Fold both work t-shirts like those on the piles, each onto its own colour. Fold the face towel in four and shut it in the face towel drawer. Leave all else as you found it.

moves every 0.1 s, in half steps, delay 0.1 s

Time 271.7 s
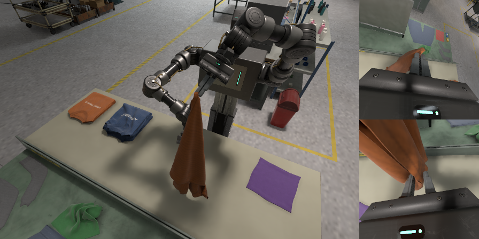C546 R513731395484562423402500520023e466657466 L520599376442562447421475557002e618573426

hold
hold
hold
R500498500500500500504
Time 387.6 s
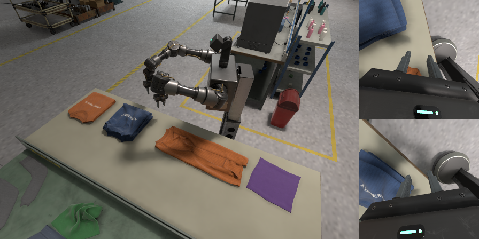C546 R438760584499600500586501551042e483674620 L462761543495600508586500552042e466664483

B560500499
B557500499
B552500499
B542500499
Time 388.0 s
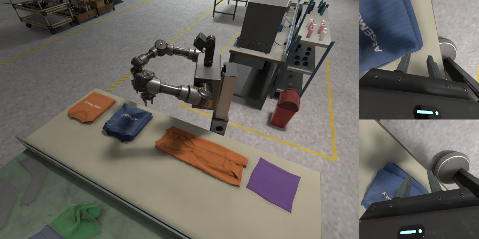C546 R413760588500600500586500551042e459674623 L437761547495600508586500551042e442664487

B531500500
B519500500
hold
B500500504
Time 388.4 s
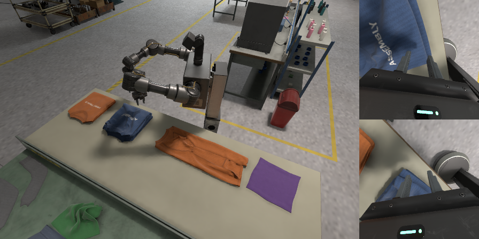C546 R401760590500600500586500551042e450674625 L425761549495600508586500551042e433664489

B499500510
B500500516
B501500521
R498502496 B501500526
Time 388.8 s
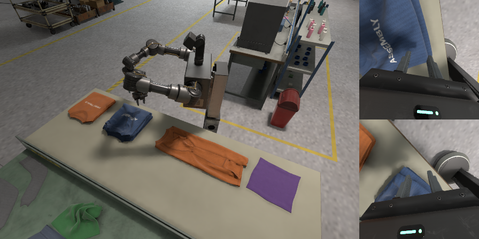C546 R400760584499600500584501554042e447674621 L426761544495600508584500555042e435664484

L500500498 B501500531
B501500535
B501500540
L500500498 B501500545
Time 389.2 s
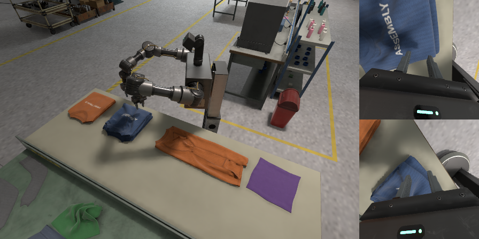C546 R397760570500600500579501561042e440674609 L427761533494600507579500562042e443664472

R498500498 L500500498 B501500550
B502500554
B502500558
B502500561
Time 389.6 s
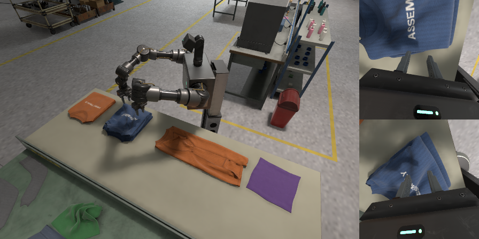C546 R395760543500600500567500574042e431674591 L431761511493600506567500575042e456664456

B502500566
B502500569
R501500498 L501500498 B503500573
B503500576
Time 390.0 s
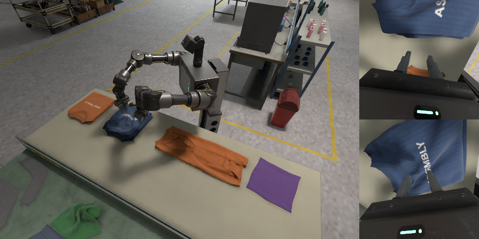C546 R399760511500600500550501586042e425674566 L441761488492600505550500587042e476664439

R503500499 B503500579
B502500579
B502500581
B503500585
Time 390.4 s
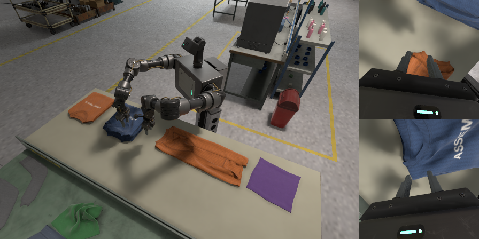C546 R412760476500600500528500596042e424674535 L458761463491600502528500596042e504664424

B503500585
L501500498 B503500587
B503500587
B503500587
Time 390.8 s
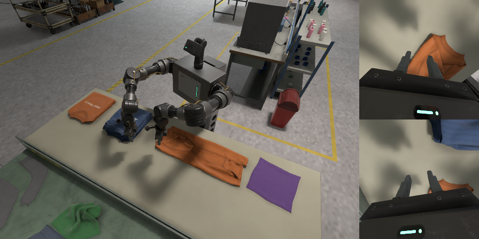C546 R432760447500600500506500600042e431674503 L479761444491600500505500600042e537664416

B503500587
B503500587
B503500586
B503500585
